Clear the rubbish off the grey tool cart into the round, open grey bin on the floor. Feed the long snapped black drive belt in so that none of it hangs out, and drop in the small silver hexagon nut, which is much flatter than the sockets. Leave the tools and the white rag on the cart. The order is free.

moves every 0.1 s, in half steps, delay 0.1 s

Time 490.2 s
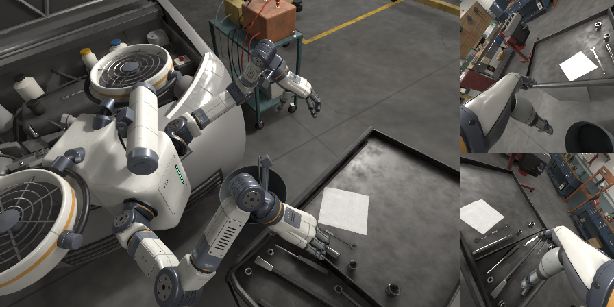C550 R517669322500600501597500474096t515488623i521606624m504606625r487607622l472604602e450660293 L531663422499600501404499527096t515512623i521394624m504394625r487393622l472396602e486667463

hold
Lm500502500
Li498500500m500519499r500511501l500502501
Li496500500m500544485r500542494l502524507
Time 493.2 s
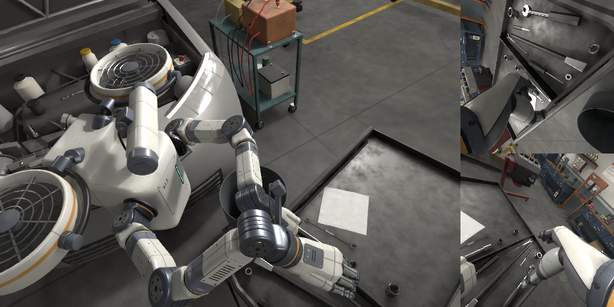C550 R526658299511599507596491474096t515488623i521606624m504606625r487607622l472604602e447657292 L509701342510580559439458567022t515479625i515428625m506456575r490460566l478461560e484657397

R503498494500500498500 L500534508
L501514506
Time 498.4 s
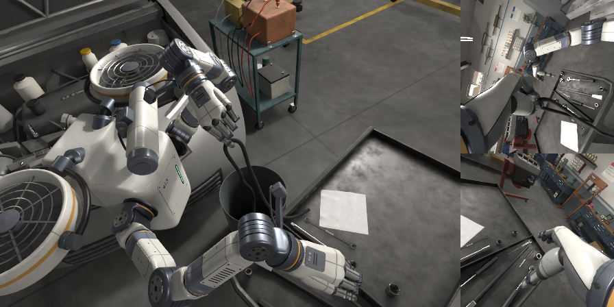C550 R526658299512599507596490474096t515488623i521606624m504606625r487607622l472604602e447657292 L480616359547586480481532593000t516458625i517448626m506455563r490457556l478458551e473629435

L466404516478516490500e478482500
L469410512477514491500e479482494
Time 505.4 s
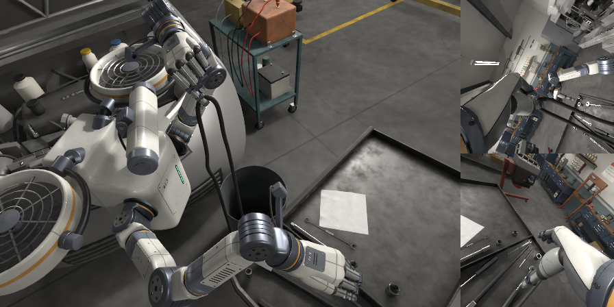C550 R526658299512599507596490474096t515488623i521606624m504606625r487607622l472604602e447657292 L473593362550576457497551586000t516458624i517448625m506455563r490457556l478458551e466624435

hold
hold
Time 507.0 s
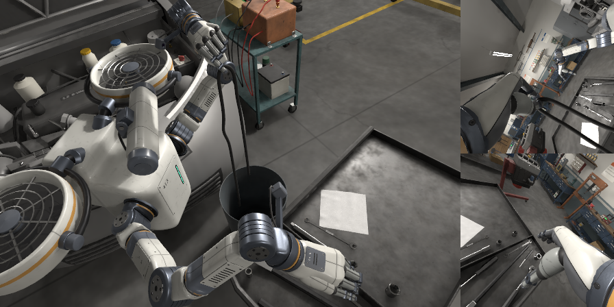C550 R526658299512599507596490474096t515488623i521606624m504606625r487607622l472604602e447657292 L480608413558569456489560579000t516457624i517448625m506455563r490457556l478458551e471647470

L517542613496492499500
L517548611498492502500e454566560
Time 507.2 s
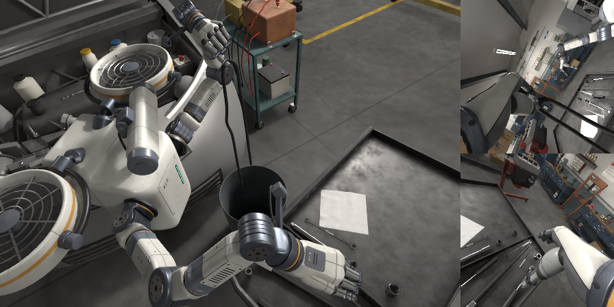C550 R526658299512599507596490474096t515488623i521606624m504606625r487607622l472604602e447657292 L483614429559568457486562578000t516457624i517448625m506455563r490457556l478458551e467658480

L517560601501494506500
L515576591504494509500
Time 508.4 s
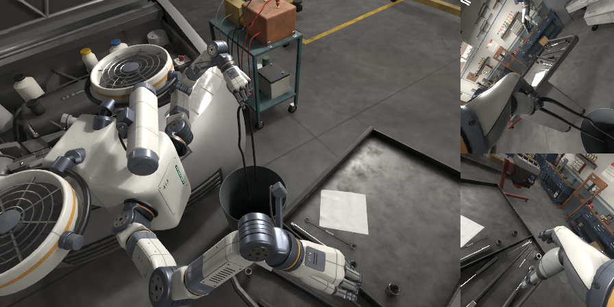C550 R526658299512599507596490474096t515488623i521606624m504606625r487607622l472604602e447657292 L487682453519597483463523590000t515458624i517448625m506455563r490457556l478458551e421681496

L509622496519502530500
L509622496519502530500
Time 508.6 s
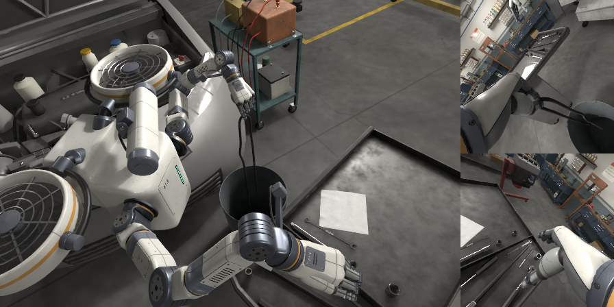C550 R526658299512599507596490474096t515488623i521606624m504606625r487607622l472604602e447657292 L488696452507599490462512592000t515458624i517448625m506455563r490457556l478458551e420680496

L507620495519502528500
L507622497519502526500
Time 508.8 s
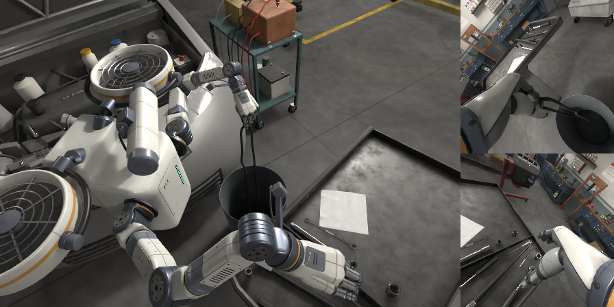C550 R526658299512599507596490474096t515488623i521606624m504606625r487607622l472604602e447657292 L488709452496600497462502592000t515458624i517448625m506455563r490457556l478458551e422678496

L507620497518502524500
L507622497516502522500
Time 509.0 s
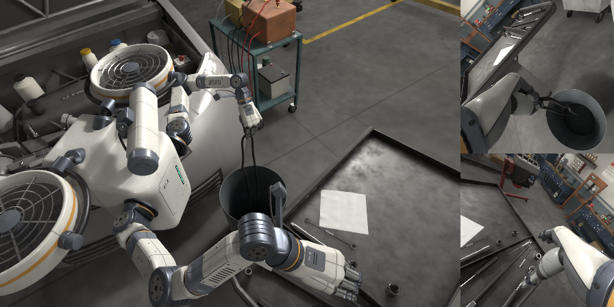C550 R526658299512599507596490474096t515488623i521606624m504606625r487607622l472604602e447657292 L488723452487599503463492593000t515458624i517448625m506455563r490457556l478458551e426677496

L505622497513504517500
L505620497512504511500
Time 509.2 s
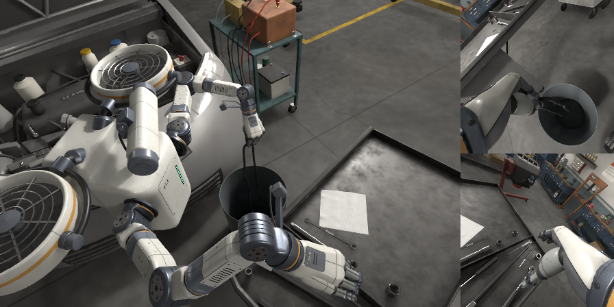C550 R526658299512599507596490474096t515488623i521606624m504606625r487607622l472604602e447657292 L488736452480598508465485593000t515457624i517448625m506455563r490457556l478458551e432677496

L505620497511506506500
L503622496509506504500
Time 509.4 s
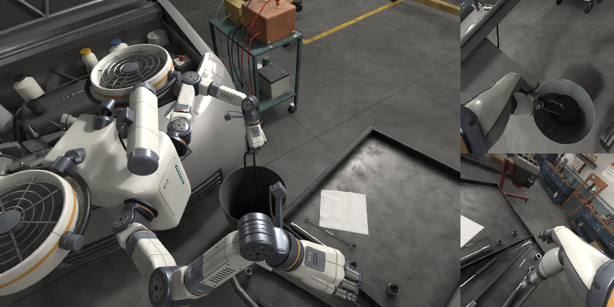C550 R526658299512599507596490474096t515488623i521606624m504606625r487607622l472604602e447657292 L488746452477597512467481592000t515457624i517448625m506455563r490457556l478458551e435677496

L500620498506506499500
L500622498505506497500
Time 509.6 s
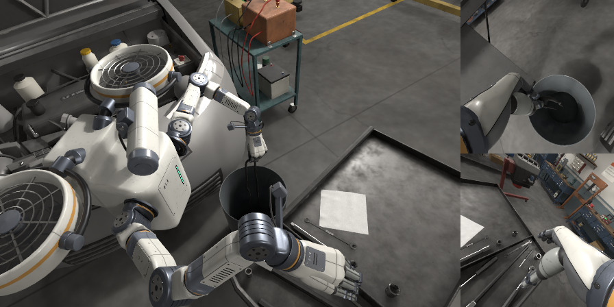C550 R526658299512599507596490474096t515488623i521606624m504606625r487607622l472604602e447657292 L488763452476596516470477593000t515457624i517448625m506455563r490457556l478458551e444680495

L500618498505508495500
L500620498505508495500e563536478
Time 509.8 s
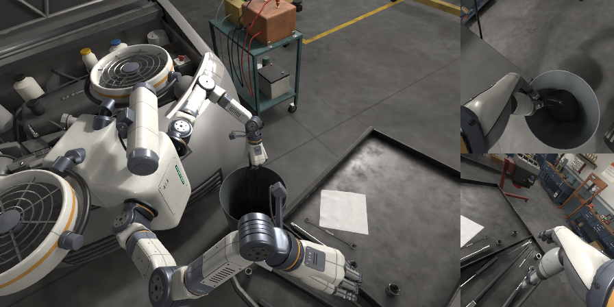C550 R526658299512599507596490474096t515488623i521606624m504606625r487607622l472604602e447657292 L488776451478596518472476593000t515457624i517448625m506455563r490457556l478458551e450683493

L500622498503508494500e567542468
L503618496503508493500
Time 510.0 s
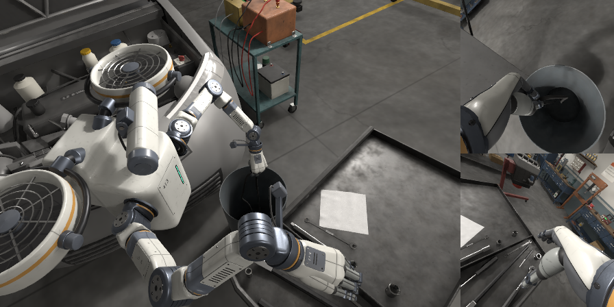C550 R526658299512599507596490474096t515488623i521606624m504606625r487607622l472604602e447657292 L488789451480596520475475594000t515457624i517448626m506455563r490457556l478458551e458688489

L500618498505508495500i510544470
L500610498505506495500
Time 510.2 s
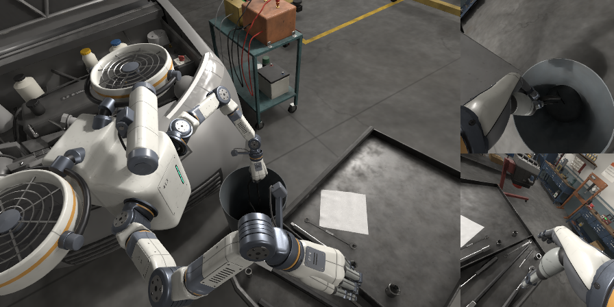C550 R526658299512599507596490474096t515488623i521606624m504606625r487607622l472604602e447657292 L488802451482596522477474594000t515457624i517448626m506455563r490457556l478458551e464695484

L500596498503506494500
L500578500503506496500
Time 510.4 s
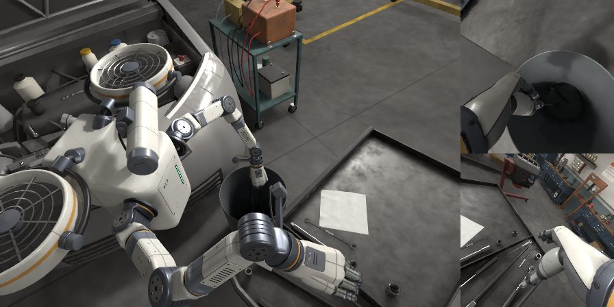C550 R526658299512599507596490474096t515488623i521606624m504606625r487607622l472604602e447657292 L488813451484596524479473594000t515457624i517447626m506455563r490457556l478458551e466703480

L500560498
L500542498500502498500
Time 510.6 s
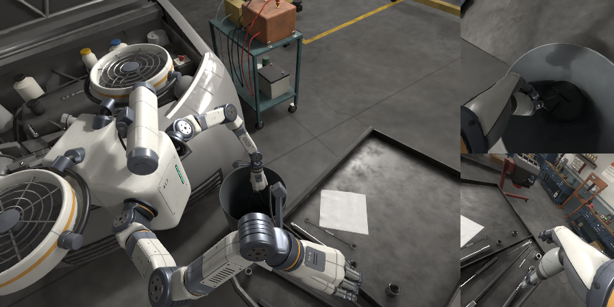C550 R526658299512599507596490474096t515488623i521606624m504606625r487607622l472604602e447657292 L488820451484596524480473594000t515457624i517447626m506455563r490457556l478458551e466709477

L498522500
hold
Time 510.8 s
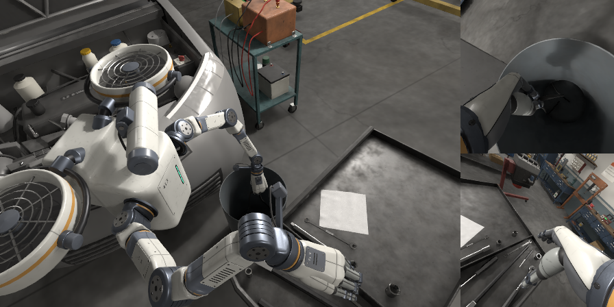C550 R526658299512599507596490474096t515488623i521606624m504606625r487607622l472604602e447657292 L488823451485596524480473594000t515457624i517447626m506455563r490457556l478458551e466711476

L500500500500500498500
hold
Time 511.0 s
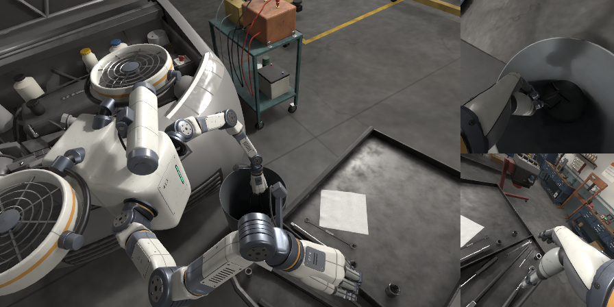C550 R526658299512599507596490474096t515488623i521606624m504606625r487607622l472604602e447657292 L488823451485596525480473594000t515457624i517447626m506455563r490457556l478458551e466712475

hold
hold
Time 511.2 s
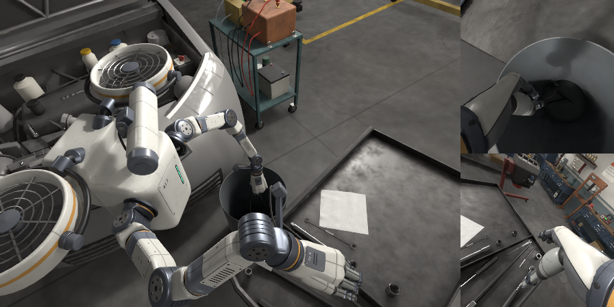C550 R526658299512599507596490474096t515488623i521606624m504606625r487607622l472604602e447657292 L488823451486596525480473594000t515457624i517447626m506455563r490457556l478458551e466712475

hold
hold
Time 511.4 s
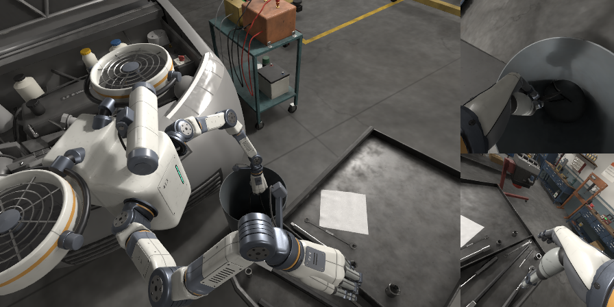C550 R526658299512599507596490474096t515488623i521606624m504606625r487607622l472604602e447657292 L488823451486596525480473594000t515457624i517447626m506455563r490457556l478458551e466712475

hold
hold
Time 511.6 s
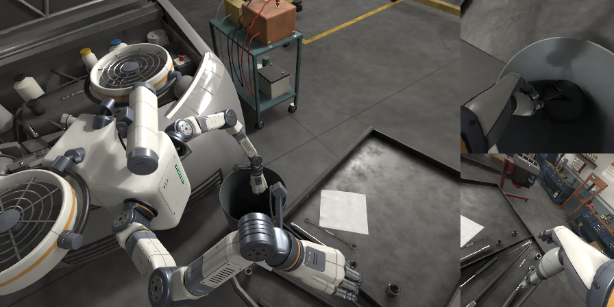C550 R526658299512599507596490474096t515488623i521606624m504606625r487607622l472604602e447657292 L488823451486596525480473594000t515457624i517447626m506455563r490457556l478458551e466712475

hold
hold
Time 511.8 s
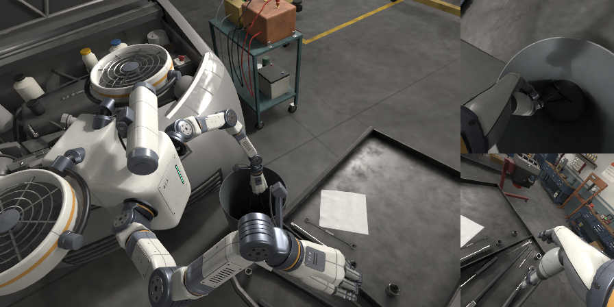C550 R526658299512599507596490474096t515488623i521606624m504606625r487607622l472604602e447657292 L488823451486596525480473594000t515457624i517447626m506455563r490457556l478458551e466712475

hold
hold
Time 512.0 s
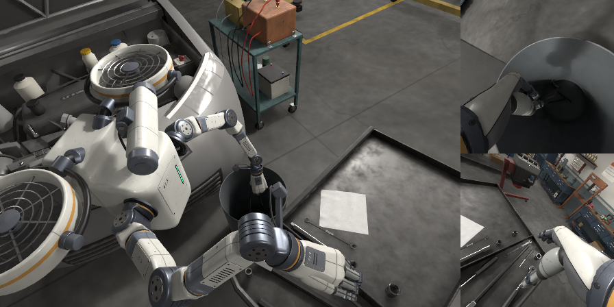C550 R526658299512599507596490474096t515488623i521606624m504606625r487607622l472604602e447657292 L488823451486596525480473594000t515457624i517448626m506455563r490457556l478458551e466712475

hold
hold
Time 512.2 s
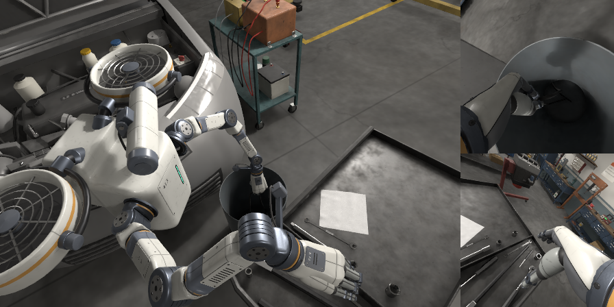C550 R526658299512599507596490474096t515488623i521606624m504606625r487607622l472604602e447657292 L488823451486596525480473594000t515457624i517448626m506455563r490457556l478458551e466712475

hold
hold
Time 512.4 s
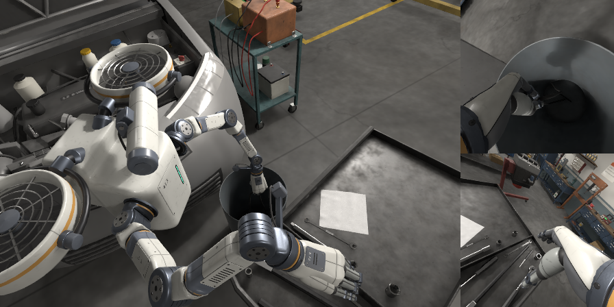C550 R526658299512599507596490474096t515488623i521606624m504606625r487607622l472604602e447657292 L488823451486596525480473594000t515457624i517448626m506455563r490457556l478458551e466712475

hold
hold
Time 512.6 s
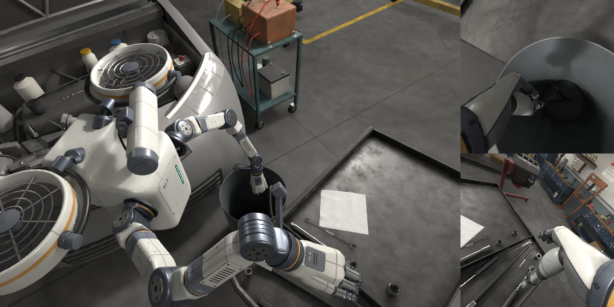C550 R526658299512599507596490474096t515488623i521606624m504606625r487607622l472604602e447657292 L488823451486596525480473594000t515457624i517448626m506455563r490457556l478458551e466712475

hold
hold
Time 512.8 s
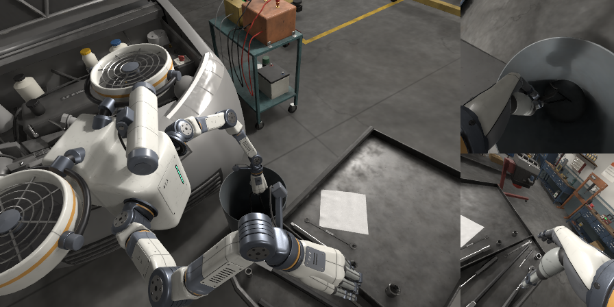C550 R526658299512599507596490474096t515488623i521606624m504606625r487607622l472604602e447657292 L488823451486596525480473594000t515457624i517448626m506455563r490457556l478458551e466712475

hold
hold
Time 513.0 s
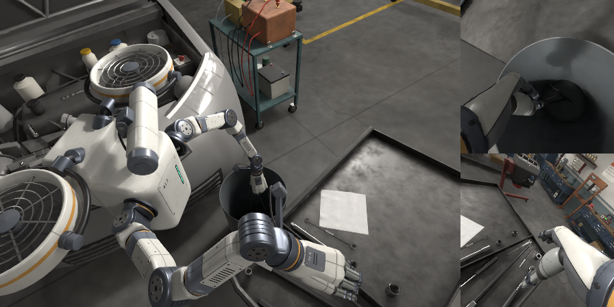C550 R526658299512599507596490474096t515488623i521606624m504606625r487607622l472604602e447657292 L488823451486596525480473594000t515457624i517448626m506455563r490457556l478458551e466712475

hold
hold
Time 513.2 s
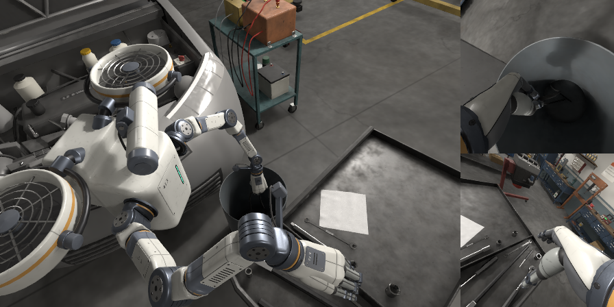C550 R526658299512599507596490474096t515488623i521606624m504606625r487607622l472604602e447657292 L488823451486596525480473594000t515457624i517448626m506455563r490457556l478458551e466712475

hold
hold
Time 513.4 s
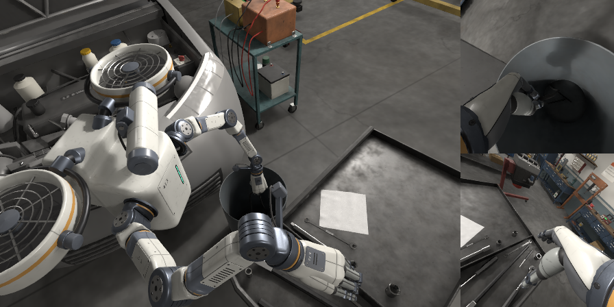C550 R526658299512599507596490474096t515488623i521606624m504606625r487607622l472604602e447657292 L488823451486596525480473594000t515457624i517448626m506455563r490457556l478458551e466712475

hold
Li509542473
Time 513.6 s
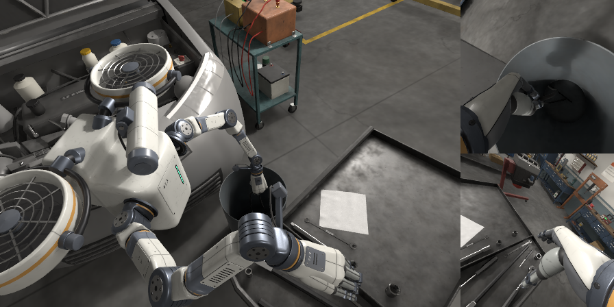C550 R526658299512599507596490474096t515488623i521606624m504606625r487607622l472604602e447657292 L488823451486596525480473594000t515457624i517448626m506455563r490457556l478458551e466712475

Lt505465480i508536478m500500501r500500501l500500501
Lt501496497i502509496m500500502r500500503
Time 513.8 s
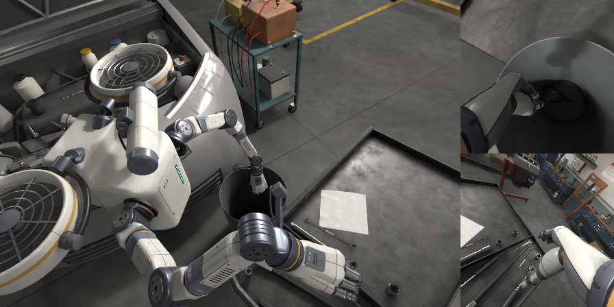C550 R526658299512599507596490474096t515488623i521606624m504606625r487607622l472604602e447657292 L488823451486596525480473594000t515457624i517447626m506455563r490457556l478458551e466712475

Lt500531501i499475501m500501509r500502508l501502505
Lt499541500i498459500m500500508r500502508l501503507
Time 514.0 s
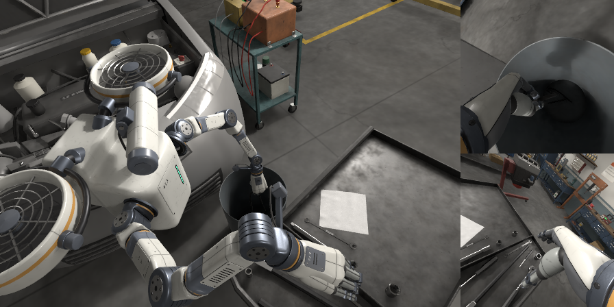C550 R526658299512599507596490474096t515488623i521606624m504606625r487607622l472604602e447657292 L488823451486596525480473594000t515462624i517445625m506456566r490458559l478459552e466712475

Lt500543498i498456498m500500504r500502506
Lt500522498i499475497m500500502r500501503l500501504
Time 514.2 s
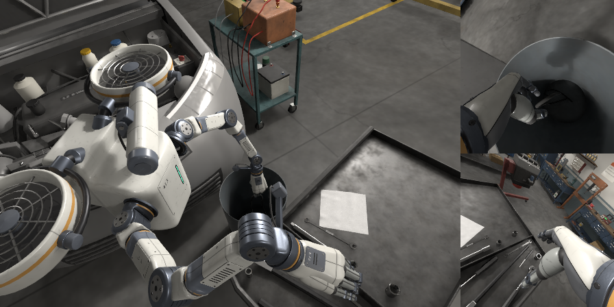C550 R526658299512599507596490474096t515488623i521606624m504606625r487607622l472604602e447657292 L488823451486596525480473594045t515494625i515412626m506456571r490459564l479461557e466712475

Lt500506499i500494499m500501503
Lr500500501
